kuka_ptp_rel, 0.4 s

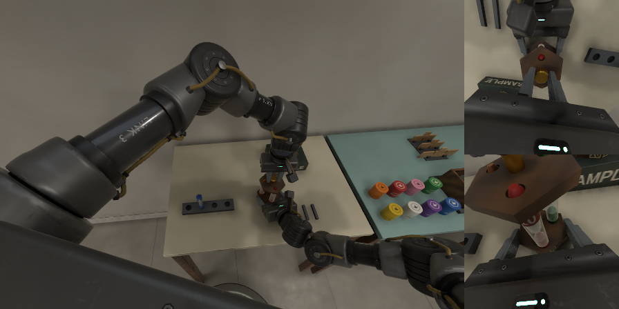R joints 44 21 -111 85 34 -37 -118, 528 -29 18, 75 44 -50, 51 -86 0, 83. L joints 93 -13 -131 69 -51 17 -166, 534 -26 138, -1 0 -100, -28 96 0, 25. Torso joints 916. Base. Head 15 51. Camera 123 19 756, 61 16 -78, 25 -97 0

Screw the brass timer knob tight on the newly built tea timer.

R: PTP_REL {A1 0.01, A2 0.09, A3 0.04, A4 0.10, A5 -0.06, A6 -0.06, A7 0.10}
R: GRIP(104.9)
L: PTP_REL {A1 0.01, A2 -0.08, A3 -0.10, A4 -0.20, A5 0.00, A6 0.25, A7 -0.33}
L: GRIP(50.2)
